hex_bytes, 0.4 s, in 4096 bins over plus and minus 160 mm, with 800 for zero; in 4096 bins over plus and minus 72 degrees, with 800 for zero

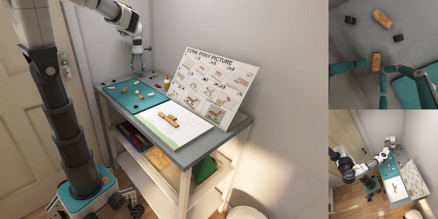R -175 502 1236, 0 100 0, -28 0 -96, 32, tips 0 -47 199, 8 4 200, -9 5 199. Base. Camera 532, 0 55 84, 100 0 0

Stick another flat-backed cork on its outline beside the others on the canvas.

81280A804800800800D16800800800800800800800800800800800800
